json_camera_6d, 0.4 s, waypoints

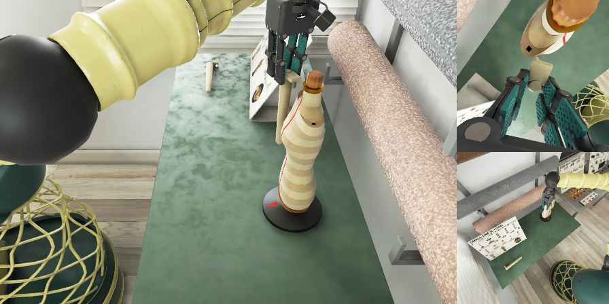R 110 -165 755, -2 73 69, -89 30 -34, 23. Base. Camera 698, 1 -75 -66
{"arm": {"position": [0.110, -0.165, 0.755], "rotation": [0.454, 0.618, -0.642, -0.891, 0.300, -0.342], "gripper": 0.023}, "base": [0.000, 0.000, 0.000]}

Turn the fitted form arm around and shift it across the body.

{"arm": {"position": [0.074, -0.149, 0.734], "rotation": [0.801, 0.428, -0.418, -0.597, 0.531, -0.602], "gripper": 0.012}, "base": [0.000, 0.000, 0.000]}
